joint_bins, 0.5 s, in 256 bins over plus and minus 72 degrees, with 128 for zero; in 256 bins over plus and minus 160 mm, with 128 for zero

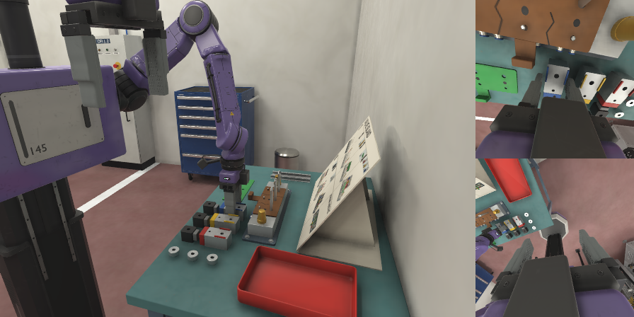R joints 145 23 60 83 99 117 -171, 479 -105 424, 0 0 -100, 0 -100 0, 94. L joints 139 24 2 122 -47 -28 55, 403 288 38, 0 0 -100, 18 -98 0, 48. Torso joints 799. Base. Camera 773 -366 468, -44 82 -35, 88 47 -2

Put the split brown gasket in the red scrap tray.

128 128 128 128 128 128 128 255 143 123 123 132 152 123 153 73 128 128 128 128
